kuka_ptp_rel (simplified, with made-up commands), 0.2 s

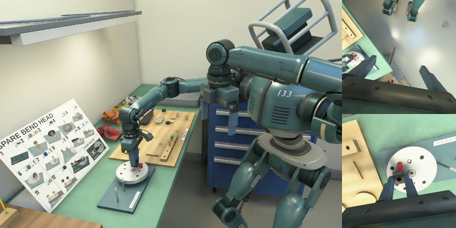R joints 86 37 -90 68 -92 87 -103, 578 -260 70, 0 1 -100, 72 69 1, 26. L joints 127 20 -98 88 -55 97 -112, 414 47 327, 0 0 -100, 0 100 0, 110. Torso joints 335. Base. Camera 853 519 662, -46 -78 -43, -85 52 -4

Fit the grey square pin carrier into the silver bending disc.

R: PTP_REL {A1 -0.43, A2 -0.03, A3 -0.11, A4 -0.07, A5 -0.18, A6 -0.47, A7 -0.03}
R: GRIP(0.0)
